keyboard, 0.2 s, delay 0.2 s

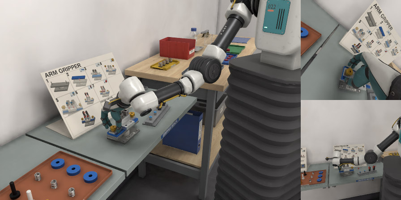R -153 517 899, 2 99 10, -77 -5 63, 38, tips 14 20 125, 24 73 126, 6 73 125, -10 40 62, -21 39 56. Base. Camera 591, 0 41 91, 100 1 0

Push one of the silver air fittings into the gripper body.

> r36 w1 x1 thumb 1 1 0 ring 0 0 1 little 0 0 1
